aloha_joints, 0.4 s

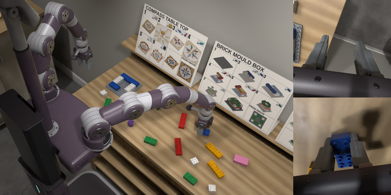R joints 23 76 5 48 0 50 44, 568 -400 25, 0 1 -100, 92 39 0, 31. L joints 22 20 35 98 1 27 -11, 394 321 131, 0 0 -100, -19 98 0, 48. Torso joints 805. Base. Camera -405 -883 1448, 49 44 -75, 69 -73 2
[0.382, 0.348, 0.608, 1.712, 0.010, 0.477, -0.196, 0.52, 0.398, 1.332, 0.089, 0.839, 0.008, 0.880, 0.767, 0.33, 0.805, 0.000, 0.000, 0.000]

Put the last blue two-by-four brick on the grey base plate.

[0.382, 0.349, 0.608, 1.711, 0.010, 0.477, -0.197, 0.52, 0.325, 1.094, 0.182, 1.074, 0.007, 0.787, 0.866, 0.00, 0.805, 0.000, 0.000, 0.000]
